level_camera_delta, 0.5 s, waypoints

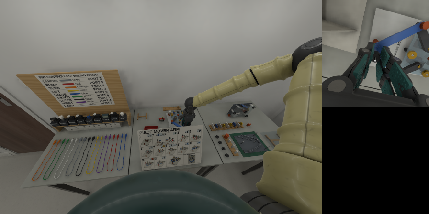R 195 704 501, 0 100 0, -12 0 99, 16. Base. Head -5 45. Camera 837, 0 71 71, 100 0 0

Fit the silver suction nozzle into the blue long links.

R499508500500500500484 B500500500
